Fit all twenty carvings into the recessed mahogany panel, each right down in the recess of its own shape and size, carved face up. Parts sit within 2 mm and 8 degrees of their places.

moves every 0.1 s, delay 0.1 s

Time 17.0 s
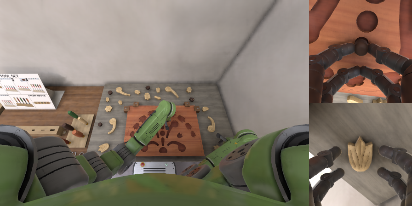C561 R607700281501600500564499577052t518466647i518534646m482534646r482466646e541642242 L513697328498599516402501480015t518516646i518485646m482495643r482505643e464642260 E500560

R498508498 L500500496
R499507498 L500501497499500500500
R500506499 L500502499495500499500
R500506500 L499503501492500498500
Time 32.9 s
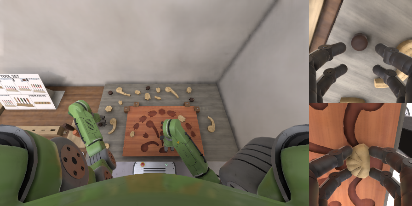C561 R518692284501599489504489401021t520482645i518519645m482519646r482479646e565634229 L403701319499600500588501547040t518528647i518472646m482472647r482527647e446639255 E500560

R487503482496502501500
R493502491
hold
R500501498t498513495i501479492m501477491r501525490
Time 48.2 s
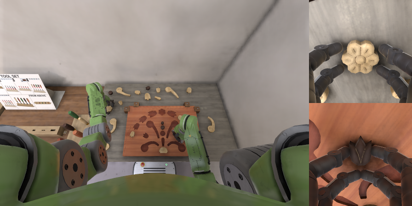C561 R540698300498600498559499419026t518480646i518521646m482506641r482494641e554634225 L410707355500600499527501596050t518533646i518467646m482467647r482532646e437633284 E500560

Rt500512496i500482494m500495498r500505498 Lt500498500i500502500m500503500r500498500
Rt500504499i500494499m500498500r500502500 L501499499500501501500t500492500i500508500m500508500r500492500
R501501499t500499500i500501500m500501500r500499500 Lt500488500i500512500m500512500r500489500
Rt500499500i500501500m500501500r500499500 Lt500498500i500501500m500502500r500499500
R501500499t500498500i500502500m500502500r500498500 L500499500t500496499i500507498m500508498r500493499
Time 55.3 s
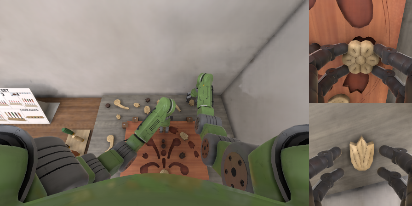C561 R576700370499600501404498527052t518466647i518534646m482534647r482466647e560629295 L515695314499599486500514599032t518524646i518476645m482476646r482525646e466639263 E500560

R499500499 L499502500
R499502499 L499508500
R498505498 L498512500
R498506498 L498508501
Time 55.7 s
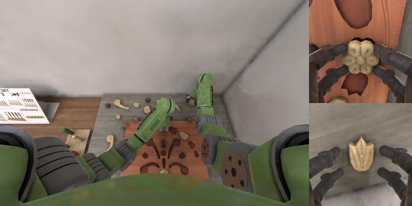C561 R576701370499600500404498527052t518466647i518534646m482534647r482466647e560629295 L515699315499599486500514599032t518524646i518476645m482476646r482525646e466640263 E500560

R498507498500501499500 L499503502
R498506499 L499501502
R498506499 L499500501501500500500
R499505499 L499501500505500500500
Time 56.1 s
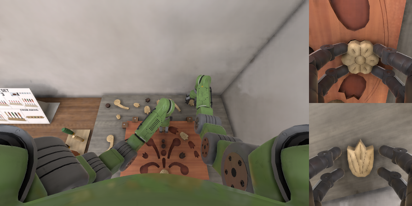C561 R576704370499600500404499528052t518466647i518534646m482534647r482466647e560629295 L515699316499599487500513599032t518524645i518475646m482476646r482524645e466640264 E500560

R499505499 L499502498508500500500
R499503499 L499502497509500500500i500523492m500523492
R499501499 L499502497508500500500
L498502497506500500500
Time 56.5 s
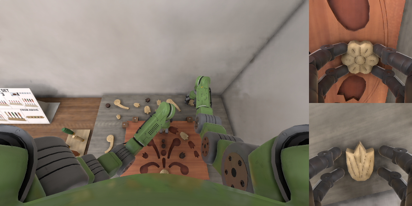C561 R575706370499600500404499528052t518466647i518534646m482534647r482466647e560629296 L515700315499600498500502600032t518523645i518475646m482476646r482524645e463641259 E500560

L498502497
hold
hold
R500499500t500505500i500496500m500495500r500504500 Lt500491497i500514496m500514496r500486495
R500499500t500510500i500490500m500490500r500510500 L499502498t500499500i500503500m500503500r500497500
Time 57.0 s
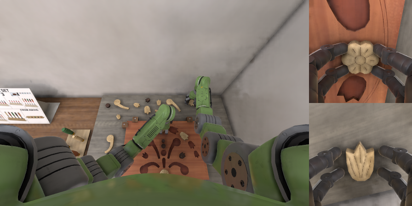C561 R576706370499600500404499528052t518466647i518534646m482534647r482466647e560629296 L515700315499600500500500600032t518524645i518475646m482476646r482524645e463642257 E500560

Rt500512500i500488500m500488500r500512500 Lt500501500i500499500m500499500r500501500
R499499500t500511500i500489500m500489500r500511500 L499501499t500501500i500498500m500498500r500501500
Rt500504498i500494498m500494498r500506498 Lt500501499i500497500m500497500r500501499
R499498499t500511496i500485495m500486495r500513495 L499499498t500502499i500497500m500497500r500501499
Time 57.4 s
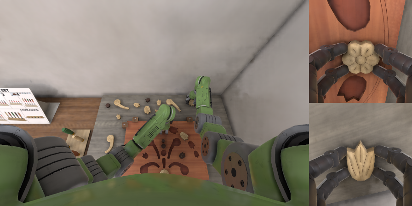C561 R576706370499600500404499528036t518475648i518527647m482525648r482476647e560629296 L515700315499600500500500600036t518526646i518474646m482475646r482527646e463642258 E500560

R497493497t500517493i500475490m500477490r500522491 L499496498t500503500i500496501m500495501r500503500
R492486494501501500500t500512496i500483495m500485495r500514495 L498493499i500496500
R481478486500503500500 L494490501500501500500t500502501
R470472478500504500500t500514495i500481494m500483494r500516494 L487489504500503500500t500502501i500498500m500498500r500502501
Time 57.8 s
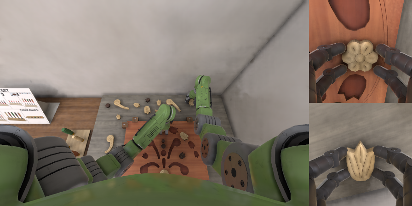C561 R573702368499600501404499529034t518475646i518525646m482523646r482477646e558631291 L515698315499600500500500600043t518529646i518470646m482470646r482529646e462641257 E500560

R462473473500505500500t500516495i500479493m500481493r500519493 L473491510499508500500
R458479470499506500500t500517494i500476491m500478492r500521492 L460494517499512500500m500499500
R456488469499507500500 L448497522499514500500t500501500r500501500
R456495468499507501500 L442498525500516500500
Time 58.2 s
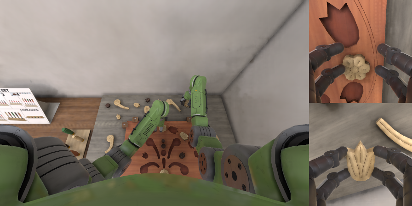C561 R558692358500600502407499537034t518475646i518525646m482523646r482477646e552636278 L502695321500600499513501599046t518531647i518469646m482469646r482531646e458641257 E500560

R455499468499506501500 L440499526500517500500
R455500468499506501500 L440500525500517501500
R456500468499507500500 L440500525501517501500
R456500468499507500500 L439501524501517501500
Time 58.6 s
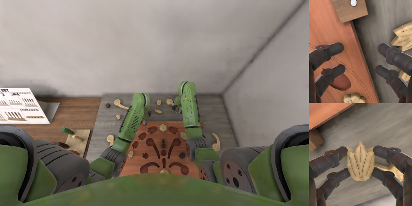C561 R540692344499600501411499545034t518475646i518525646m482523646r482477646e548640266 L478695331500600498536502593047t518531646i518469646m482469646r482531646e455640258 E500560

R456500468500507501500 L439500525501517501500
R456500467500507501500 L439499525501517501500
R456500467499506501500 L439500526501517502500
R455501467499506501500 L439501525500517502500
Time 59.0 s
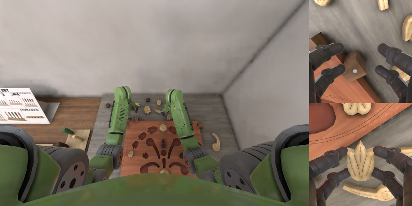C561 R522692331500600502416499554034t518475646i518525646m482523646r482477646e546641258 L452695341500600499558501581047t518531646i518469646m482469646r482531646e451638266 E500560

R455500467498507502500 L440501524500517501500
R456499468498507503500 L441501524501517501500
R456500468497507503500 L443506524501516501500
R457500469496506504500 L447511523501515501500
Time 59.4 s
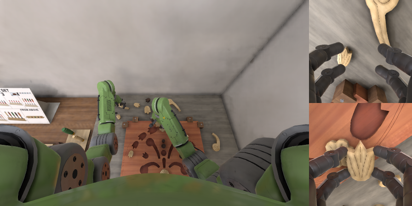C561 R504692317498600500422498562034t518475646i518525646m482523646r482477646e546642254 L427696351500600499576501565047t518531646i518469646m482469646r482531646e443634278 E500560

R458499470496506504500 L456512519501513501500
R460500472496506504500 L466510514501510501500
R466501475496505504500 L479506508501506501500
R473502480497504504500 L490502503501503501500
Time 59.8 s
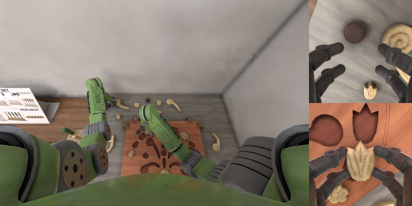C561 R487692305494600495427499569034t518475646i518525646m482523646r482477646e543643254 L410701358499600499586501551047t518531646i518469646m482469646r482531646e436630287 E500560

R483502486498503503500 L498500501
R492501492
R498500497t500514495i500480493m500482494r500516495
Rt500512496i500484495m500486495r500512496
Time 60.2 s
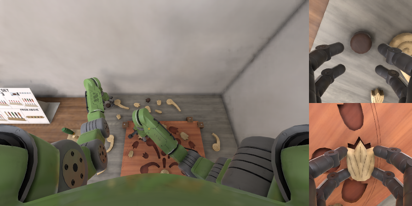C561 R480693300491599493430498571034t518475646i518525646m482523646r482477646e542643254 L408702359499600499587501550047t518531646i518469646m482469646r482531646e436629287 E500560

hold
hold
Rm500486496r500513496
hold
R502500499 L502499499
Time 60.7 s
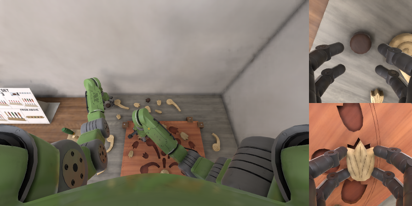C561 R480693300491599493430498571034t518475646i518526646m482523646r482477646e542643254 L408702359499600499587501550047t518531646i518469646m482469646r482531646e436629287 E500560

L503498499
R502500499
hold
L501499499
hold
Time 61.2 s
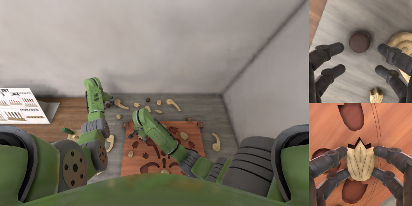C561 R480693300491599493430498571034t518475646i518526646m482523646r482477646e543643254 L409702359499600499587501550047t518531646i518469646m482469646r482531646e436629287 E500560

R500504499499500500500 L501500499
R500512498 L501502498
R501514498499499501500 L501505498
R502508499 L501506498
R503502500 L500506498501499500500
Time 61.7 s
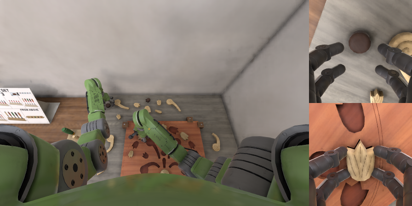C561 R480697300490599491429499571034t518475646i518526646m482523646r482477646e543643254 L409703358499600499587501550047t518531646i518469646m482469646r482531646e436630287 E500560

R503500500 L500506498
R503501500501500499500 L501506499
R501502499503500496500 L500505500
R500503498505500494500t500514495i501481493m501484494r501515495 L501504499
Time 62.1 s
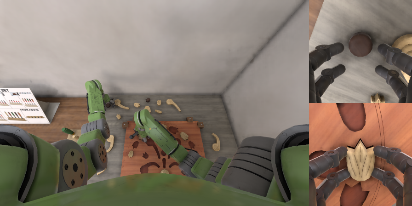C561 R481698300491599492429499571034t518475646i518526646m482523646r482477646e543643254 L409706358499600500586501551047t518531646i518469646m482469646r482531646e436630287 E500560

R500503498506500494500t500516494i501478492m501481493r501518494 L501502499
R500503498505500495500t500517494i501476491m501479492r501520493 L501501499
R500502498503500497500i501476491r501520493
R500501498i501476491m501480493r501520493
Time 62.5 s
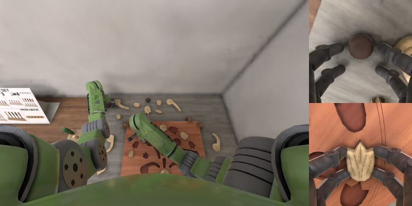C561 R480699300499600500429499570034t519475646i518525646m482523645r482477646e542643254 L408708358499600500586501550047t518531646i518469646m482469646r482531646e436630287 E500560

R500501498i501476491m501480493r501520493 L501499500
R500501498500500500500
hold
hold
